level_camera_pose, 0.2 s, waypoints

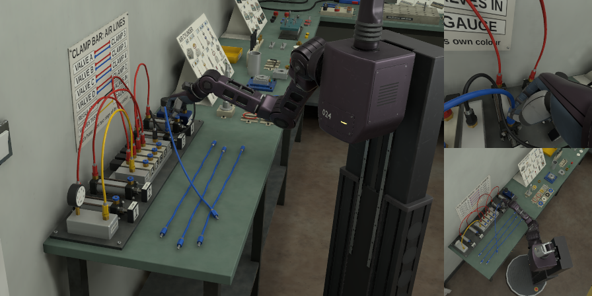R -153 814 1843, -42 86 -29, -58 -1 81, 0, tips 13 31 104, 14 46 105, 5 37 60, -8 34 53, -18 33 48. Base. Camera 924, 1 45 89, 100 -3 0
R462703711458586471442499581000t500500500i500500500m500500500r500500500l500500500 B500500500

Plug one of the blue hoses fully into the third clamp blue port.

R462707711459587471442499581000t501515494i502485494m500500498r500500499l501500498
